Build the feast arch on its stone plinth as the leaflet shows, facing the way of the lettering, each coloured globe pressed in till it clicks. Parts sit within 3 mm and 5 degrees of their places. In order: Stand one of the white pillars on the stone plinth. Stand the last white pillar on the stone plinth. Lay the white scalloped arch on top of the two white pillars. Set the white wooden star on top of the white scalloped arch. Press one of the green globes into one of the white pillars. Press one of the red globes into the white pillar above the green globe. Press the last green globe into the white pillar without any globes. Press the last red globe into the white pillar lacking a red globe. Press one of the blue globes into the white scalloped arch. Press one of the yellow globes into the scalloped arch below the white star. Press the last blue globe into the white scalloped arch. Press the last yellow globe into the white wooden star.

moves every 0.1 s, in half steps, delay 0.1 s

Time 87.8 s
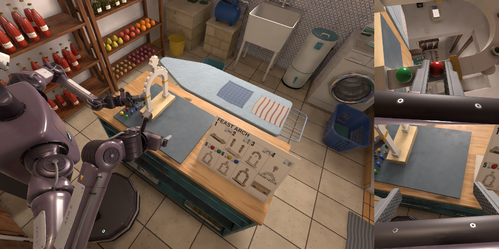C554 R478652347522571567595500469110e439629234 L447706446598483508485403479020e320674455

L498500498498500496500
hold
L498500498
hold
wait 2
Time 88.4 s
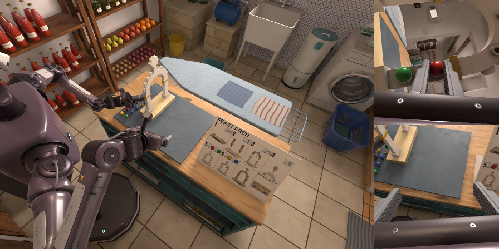C554 R478652347522571567595500469110e439629234 L447706446598481509483403480020e320675454

L500498498500502500500
L502498496500502502500
L502498496502500504500
L502498496502500502515
L502500496500500500511
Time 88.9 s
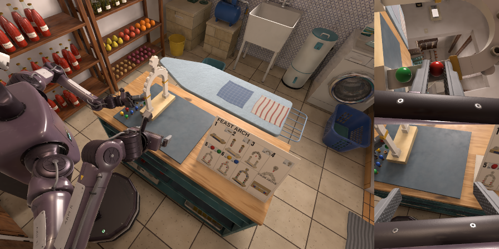C554 R478652347522571567595500469110e439629234 L448706446598483508485403479020e320674455

hold
hold
hold
hold
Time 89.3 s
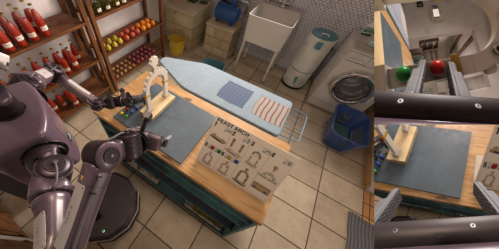C554 R478652347522571567595500469110e439629234 L448706445598483508485403479031e320674455

L496496500
hold
hold
hold
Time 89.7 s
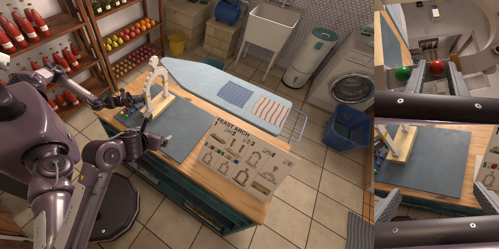C554 R478652347522571567595500469110e439629234 L448706445598483508485403479031e320674455

L479500511500500502500
L461500523502498504500
L459502521507494512500
L467506510510490521500
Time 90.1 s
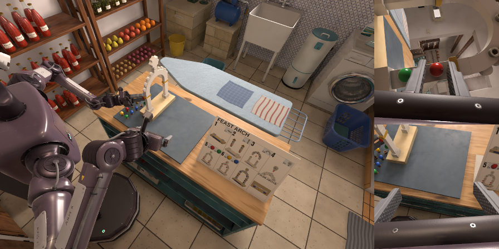C554 R478652347522571567595500469110e439629234 L443706448599486509488403478031e315670455

L474508502512488527500
L478510498512488531500
L481510493512488531500
L483508489514488531500
